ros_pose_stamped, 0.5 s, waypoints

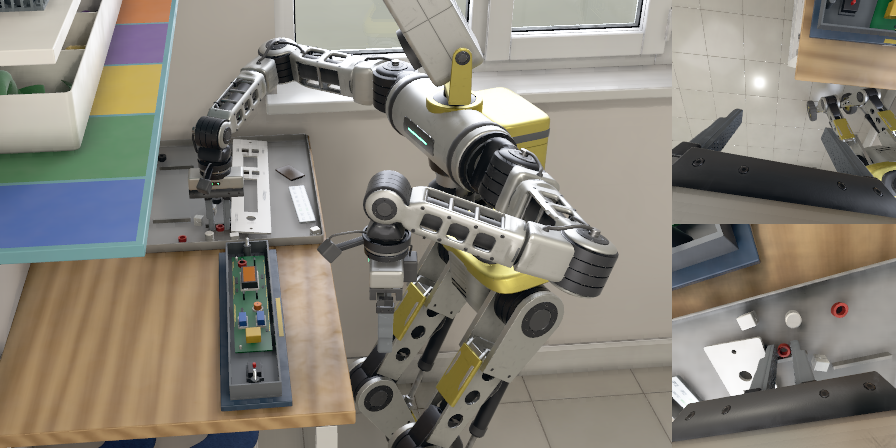R 420 -288 22, 0 0 -100, 95 -32 0, 20. L 358 380 199, 0 0 -100, -42 -91 0, 110. Base. Camera 894 1469 1075, -33 -80 -51, -92 39 -1
right_pose: {position: {x: 0.4204, y: -0.2885, z: 0.0221}, orientation: {x: 0.811, y: 0.585, z: -0.001, w: 0.001}}
right_gripper: {position: 0.0203}
left_pose: {position: {x: 0.3581, y: 0.3798, z: 0.1987}, orientation: {x: 0.976, y: -0.217, z: -0.001, w: 0.001}}
left_gripper: {position: 0.1100}
base: {forward: 0.0000, left: 0.0000, turn_left: 0.000}

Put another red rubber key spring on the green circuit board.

right_pose: {position: {x: 0.4200, y: -0.2892, z: 0.0185}, orientation: {x: 0.814, y: 0.581, z: -0.003, w: -0.002}}
right_gripper: {position: 0.0003}
left_pose: {position: {x: 0.3578, y: 0.3799, z: 0.1987}, orientation: {x: 0.976, y: -0.217, z: -0.001, w: 0.001}}
